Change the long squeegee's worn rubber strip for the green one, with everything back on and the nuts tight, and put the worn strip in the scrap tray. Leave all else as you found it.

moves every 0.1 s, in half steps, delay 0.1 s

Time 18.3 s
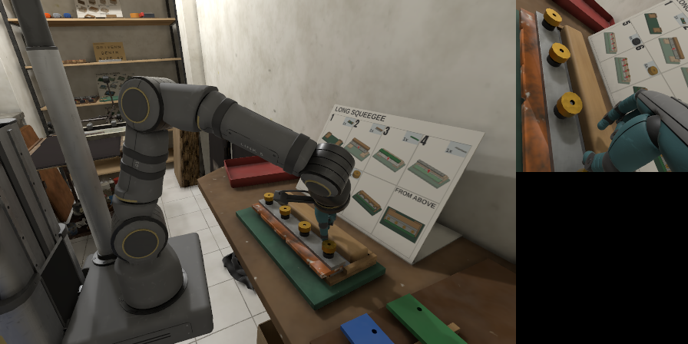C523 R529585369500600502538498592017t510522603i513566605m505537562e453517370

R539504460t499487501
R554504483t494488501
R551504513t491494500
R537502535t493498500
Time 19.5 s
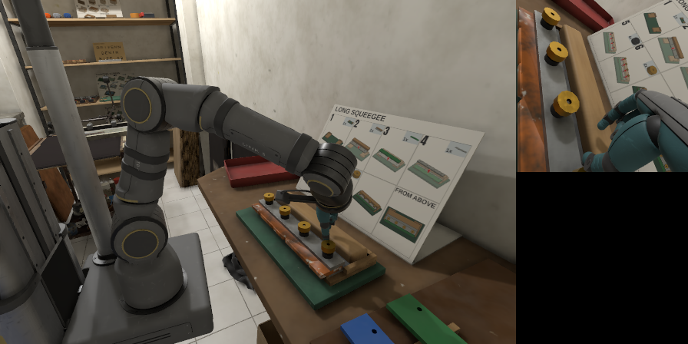C523 R529585368500600502538498592016t513523603i513566605m505537562e454517370

R534506459t498484502
R550504482t493484501e556522516
R549502513t492490500
R536498539t490498500
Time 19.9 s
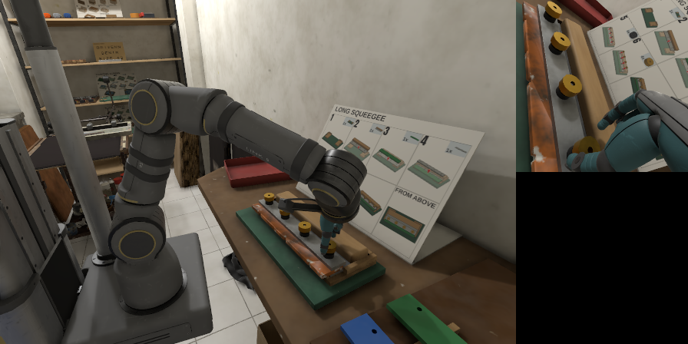C523 R531585362500600502539498592028t523510605i513566605m505537562e459519370

R509498550t493502500
R485498550t495507500
R464498534t500508500
R451498512t504509500
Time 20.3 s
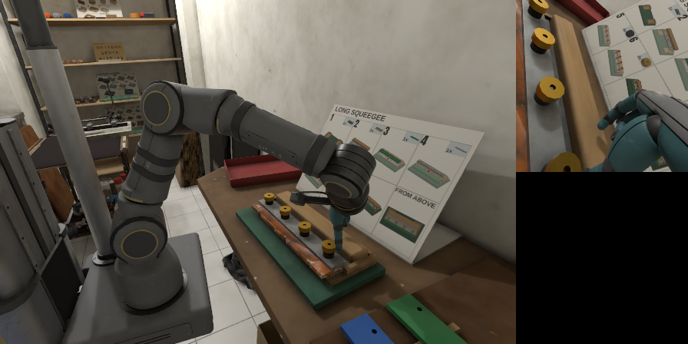C523 R535585368500600501539499592035t506503604i513566605m505537562e460519373

R452500484t508506501
R464500459t509502501
R489502447t509497501
R514502446t506492501
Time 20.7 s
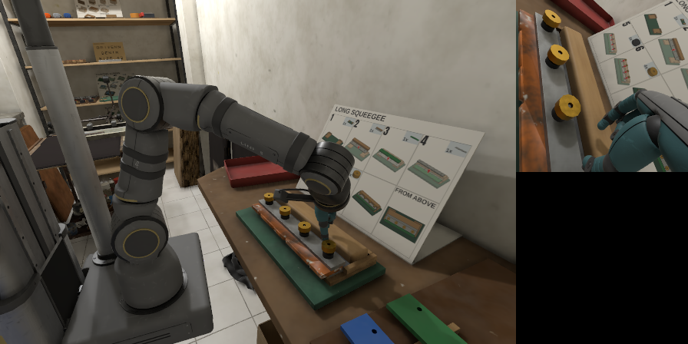C523 R528585368500600502538498592018t510520603i513566605m505537562e453516370

R537502460t500489501
R550500482t495488501
R549500509t492491501
R537500533t491499500
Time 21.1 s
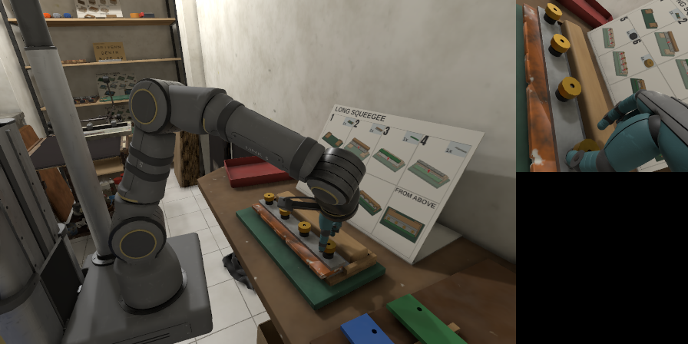C523 R531585362500600502539499592031t524508604i513566605m505537562e459518371

R514502549t490506500
R491504551t492510500
R467504537t497512500
R451502512t502510500
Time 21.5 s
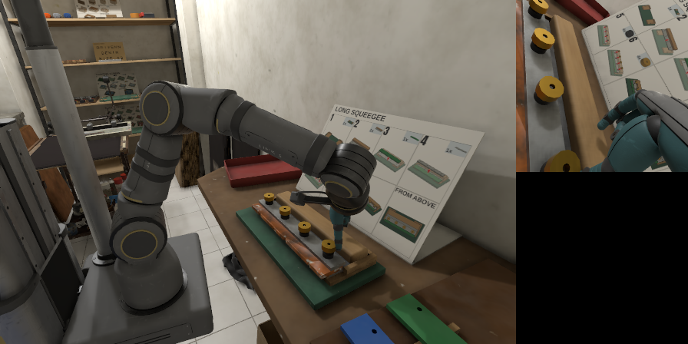C523 R536585368500600501539499592034t507504604i513566605m505537562e460519372

R451500481t505506500
R461500457t507501501
R482502438t507496501
R500502429t504491502
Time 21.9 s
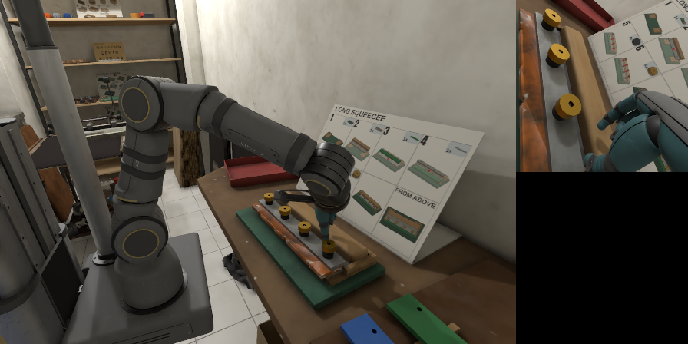C523 R528585368500600502538498592017t511522603i513566605m505537562e453516370

R512504445t499490501
R509502469t496493500
Rt498497500
hold
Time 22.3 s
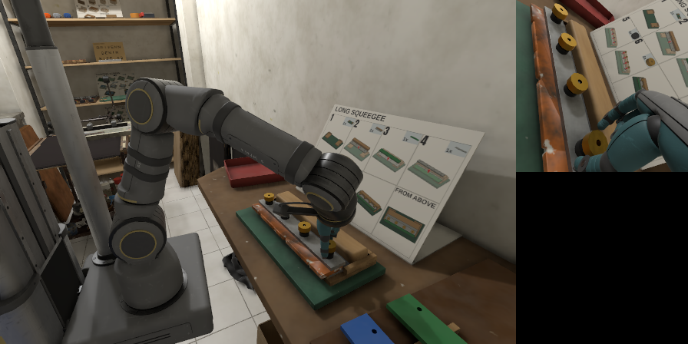C523 R529586359500600502539498592026t514512605i513566605m505537562e457518370

Rt499501500
hold
R502498500500494500500t499506500i500495500
R502498500500484500500e521508510
R504496501500474500500
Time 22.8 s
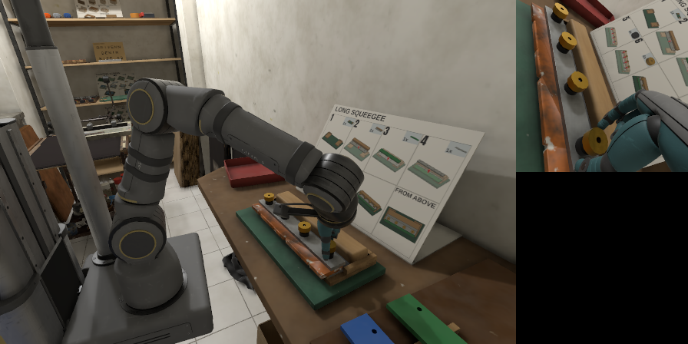C523 R529585359500600502538498592026t513512605i513565605m505537562e457518369

R504498503500468500500t500505500i500496500
R504498503500472500500t500505500i500496501m500500501
hold
Rt500505500i500495500
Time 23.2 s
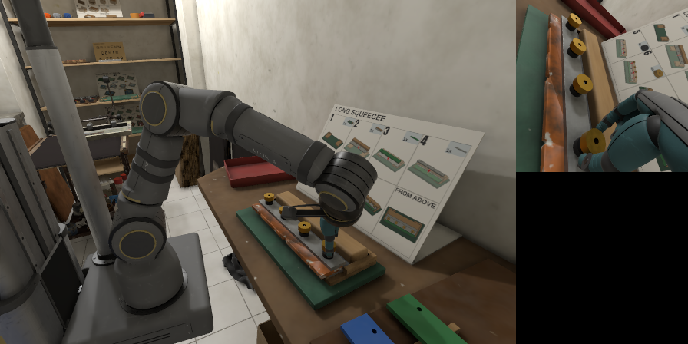C523 R529585359500600502525498597018t513518605i513560605m505537562e462520371

Rt500501500i500493500
R500498500500490500500i500496499
R500498500500474500500t500505498i500494498m500500499
R500500500500452500500t501511497i501491497m500500497
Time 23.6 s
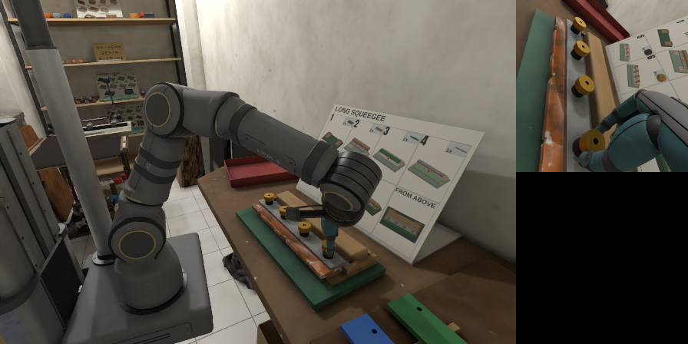C523 R529585359500600502519498598014t513519605i513556606m505537563e463520371

R502500500500434502500t501512497
R502500500500426502500m500500497
R502500500500428500500t500510498m500500497
R500496500502442500500
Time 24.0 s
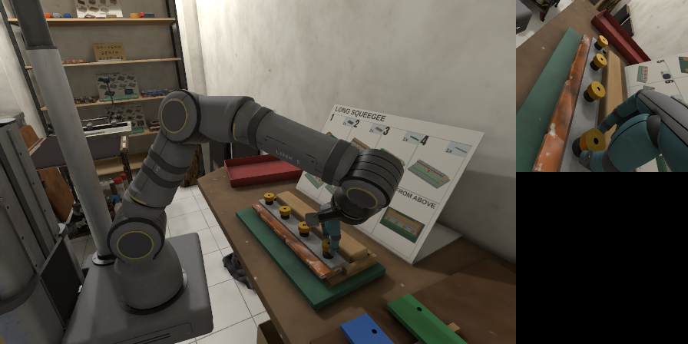C523 R529585358499600501487499599012t513521604i513556605m505537560e470524371

R500492500m500500497
R500490500500484500500
hold
Rm500500498
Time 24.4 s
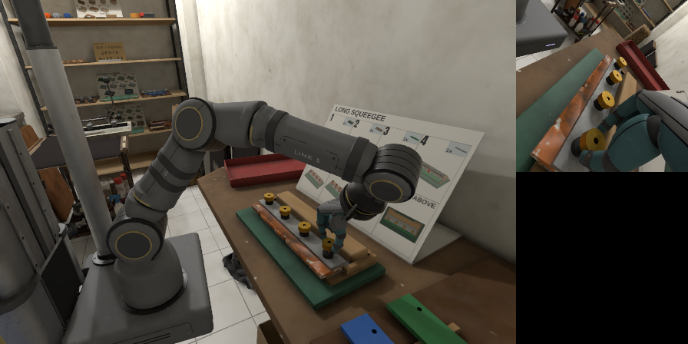C523 R529584358499600501463498593012t513521604i513556605m505537557e474527370

hold
hold
R500494498m500500498
R500488498
R500486498
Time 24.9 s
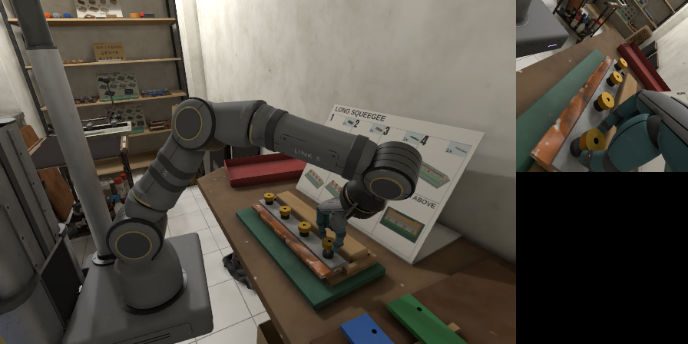C523 R529583358499600501462499593012t513521604i513556605m506537554e474527370

R498486498
R490488488
R478494476
R463510457
